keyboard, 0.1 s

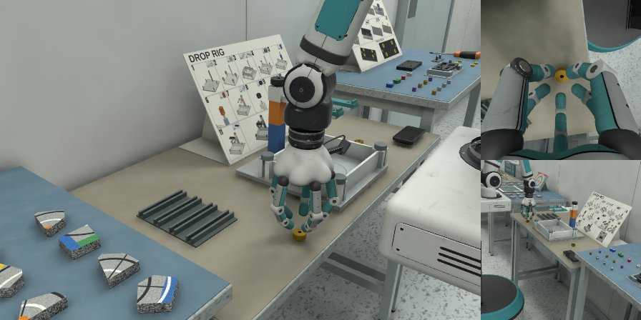R 110 425 661, 0 100 1, -32 1 -95, 36, tips 0 -28 146, 24 -8 145, 15 20 145, -15 20 145, -24 -8 145. Base. Camera 471, 0 42 91, 100 0 0

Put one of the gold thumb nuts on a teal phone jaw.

> f1 z5
